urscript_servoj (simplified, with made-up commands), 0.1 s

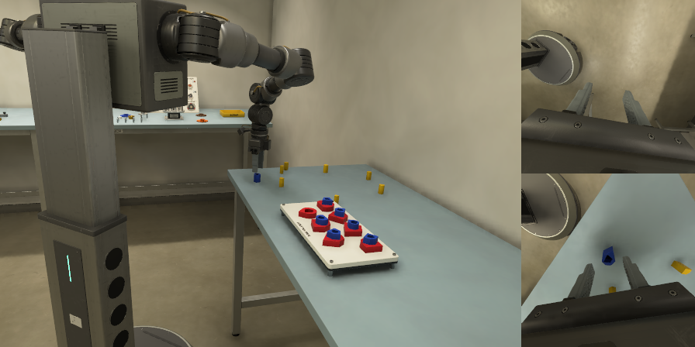R joints 80 25 -112 86 -64 -7 55, 528 -219 911, 0 0 -100, 99 11 0, 52. L joints 89 78 -109 121 -73 -10 75, 344 480 1005, 0 0 -100, 84 54 0, 56. Torso joints 889. Base. Camera -783 -839 1357, 86 40 -31, 43 -90 4
right: servoj([1.4029, 0.4375, -1.9538, 1.4927, -1.1095, -0.1144, 0.9516])
right: rq_move(135)
left: servoj([1.5530, 1.3604, -1.9006, 2.1205, -1.2778, -0.1824, 1.3031])
left: rq_move(126)
set_torso([0.889])
set_base([0.000, 0.000, 0.0000])

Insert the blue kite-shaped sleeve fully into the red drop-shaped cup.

right: servoj([1.3952, 0.4337, -1.9557, 1.4816, -1.1035, -0.1161, 0.9451])
right: rq_move(163)
set_base([0.000, 0.000, -0.0004])
